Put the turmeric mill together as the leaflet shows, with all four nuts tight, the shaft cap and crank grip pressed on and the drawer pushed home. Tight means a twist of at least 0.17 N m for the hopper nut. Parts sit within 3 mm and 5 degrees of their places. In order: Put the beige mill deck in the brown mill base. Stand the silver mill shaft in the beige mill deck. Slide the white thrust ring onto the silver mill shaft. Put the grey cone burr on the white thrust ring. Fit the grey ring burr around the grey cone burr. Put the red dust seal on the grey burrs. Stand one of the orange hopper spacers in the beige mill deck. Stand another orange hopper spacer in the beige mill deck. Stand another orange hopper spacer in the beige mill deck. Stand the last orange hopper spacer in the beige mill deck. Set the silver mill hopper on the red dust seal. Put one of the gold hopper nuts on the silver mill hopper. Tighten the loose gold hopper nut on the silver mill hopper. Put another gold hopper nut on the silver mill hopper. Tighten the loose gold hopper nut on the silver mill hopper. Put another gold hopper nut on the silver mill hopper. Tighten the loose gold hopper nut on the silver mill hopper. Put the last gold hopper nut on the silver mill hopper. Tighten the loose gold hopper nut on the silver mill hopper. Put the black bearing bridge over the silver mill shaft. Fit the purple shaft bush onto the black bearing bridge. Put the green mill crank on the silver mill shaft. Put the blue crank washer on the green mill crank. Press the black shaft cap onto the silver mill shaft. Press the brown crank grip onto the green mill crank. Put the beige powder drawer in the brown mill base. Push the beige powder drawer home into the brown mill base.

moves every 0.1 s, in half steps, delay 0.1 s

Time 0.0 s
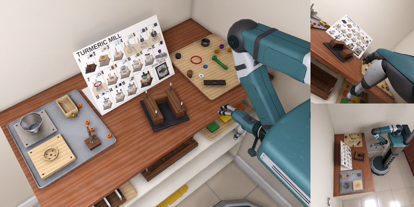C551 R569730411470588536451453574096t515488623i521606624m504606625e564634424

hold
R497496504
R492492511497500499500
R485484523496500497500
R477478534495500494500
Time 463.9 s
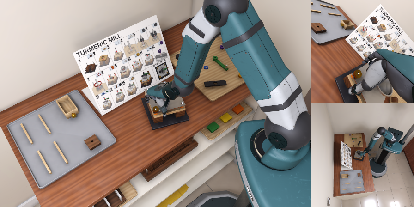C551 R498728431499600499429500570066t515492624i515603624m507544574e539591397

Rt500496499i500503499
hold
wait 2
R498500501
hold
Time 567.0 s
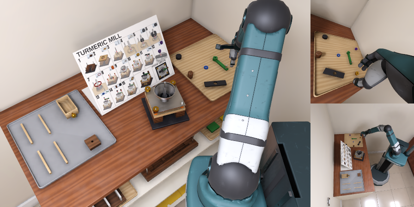C551 R581706475500600501527499596035t515522624i524572625m506572625e560593384

hold
R497500499
hold
hold
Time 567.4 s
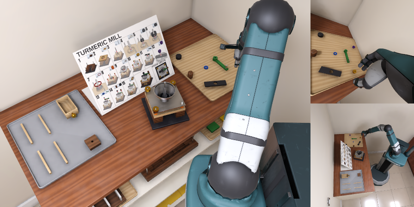C551 R582706475500600501528499596035t515522624i524572625m506572625e560593384

hold
R504504503t500499500i500501500m500501500
R506510508t500496500i500504500m500505500
R512518516500502500500
R518526522t500494500i500506500m500506500
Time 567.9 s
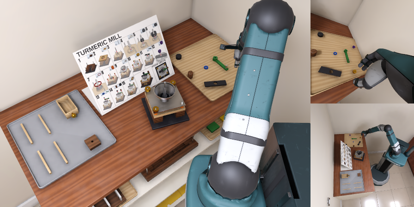C551 R583707476500600501528499596039t515520624i524574625m507574625e561595386

R525536528500502500500t500493500i500507500m500506500
R529544532500504500500i500505500
R536550540500504500500t500489500i500510500m500510500
R541556547500504500500t500495500i500504500m500504500
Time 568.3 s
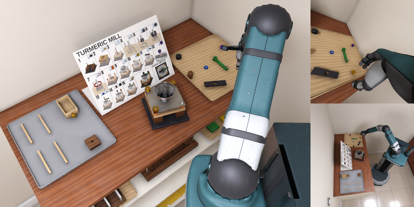C551 R589715482500600500530500595053t515513624i524581626m507581625e565605393

R541558547t500487500i500513500m500513500
R537558544502502499500t500496500i500504500m500504500
R532556538502502499500t500487500i499511500m500513500
R525556528502502499500t500495500i500504500m500504500
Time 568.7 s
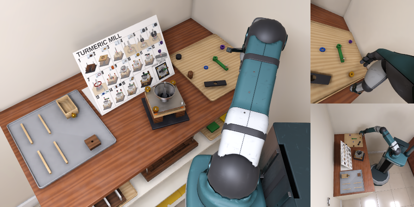C551 R597728492500600499532501595073t515503624i524591626m507591626e569621400

R517552521t501489500i500509500m500511500
R512544516t501495500m500505500
R509534513t500492499i500506500m500509500
R506528508i500506499
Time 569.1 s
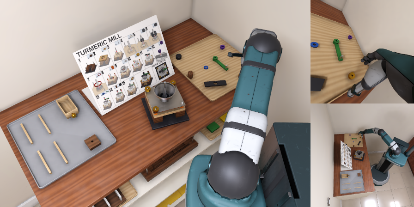C551 R600738497500600499533500594094t515492624i524601626m507601626e571633402

R504520504500502500500t500496499
R504512504
hold
hold
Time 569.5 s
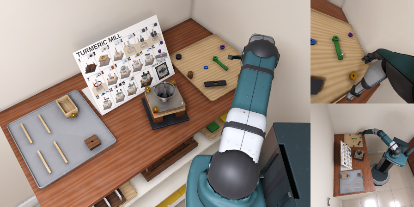C551 R601742498500600499534501594096t515488623i524605624m507606626e571636403

hold
hold
Ri498500500m499494500
Ri496500500m498470495
Ri493500500m498445474
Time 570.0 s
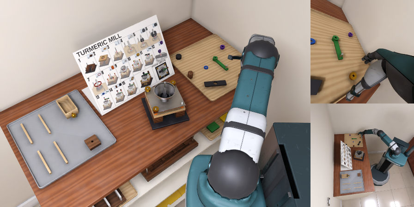C551 R601742498500600500534500594096t515488623i522606624m506597625e571636403

Ri493500500m500448455
Rm503468458
hold
Rm500497493
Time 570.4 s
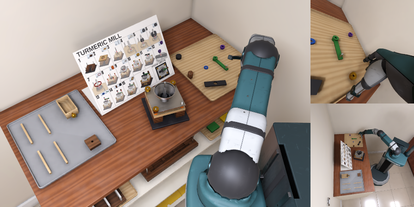C551 R601742498500600500534500594072t515488623i516604624m506544580e571636403

Rm500499494
R500502500t500505501i500494501
R500506500t500512501
R500508500t500512501i500489500m500500499
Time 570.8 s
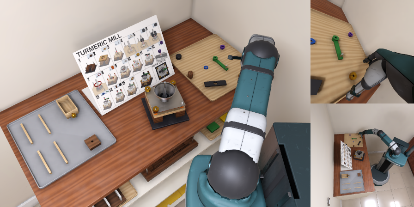C551 R601742498500600500534500594063t515493624i516597626m506543574e571637403

R500510500502500499500t500513500i500493499
R499512498t500512500
R499512498t500513500i500492499
R500510500t500513500i500488500
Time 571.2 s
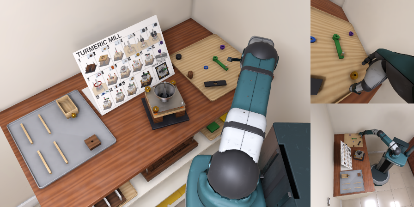C551 R601745498500600500534500594043t515508624i516589625m506543574e572638403

R501510502t500512500i500488500
R500512500t500510500i500488500
R500512500t500499500i500499500
R500510500t500503499i500495499m500500498
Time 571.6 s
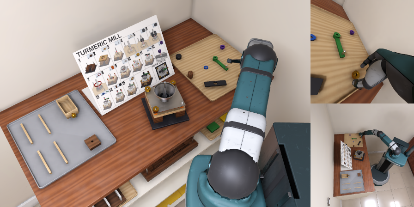C551 R601747498500600500534500594025t515520624i516575625m506543574e572641404

R500510500t500502500i499496500m501500500
R500512500m500500501
R500512500t500503500m500500501
R499512498t500503500i500497500
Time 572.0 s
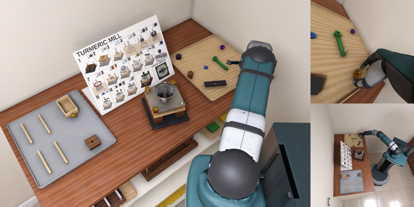C551 R601749498500600500534500594021t515521624i515572625m506543574e572643404

Rt500501500i500499500
R500504500t500503500i501495499
Rt499500500i501500500
R500502500i500501500
